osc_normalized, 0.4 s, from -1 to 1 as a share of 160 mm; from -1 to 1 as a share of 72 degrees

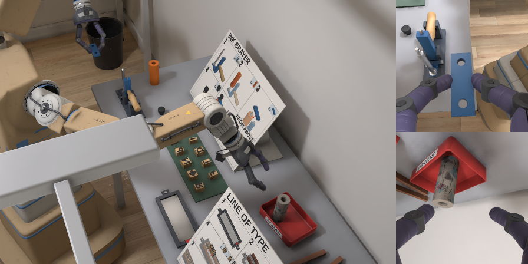R 406 -774 145, 31 -58 -75, 84 54 -7, 62, tips 0 -39 146, 0 39 146. L 359 12 186, -25 -66 -71, -94 35 0, 17, tips 0 17 145, 0 -16 146. Base. Camera -356 -1225 1266, 49 47 -74, 72 -69 4

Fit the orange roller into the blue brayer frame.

[0.089, 0.487, 0.034, 0.041, 0.114, 0.193, 0.02, 0.000, 0.000, 0.000, 0.000, 0.000, 0.000, 0.000, 0.000, 0.000, 0.000, 0.000, 0.000, 0.97, 0.000, 0.000, 0.000, 0.000, 0.000, 0.000, 0.000, 0.000, 0.000]
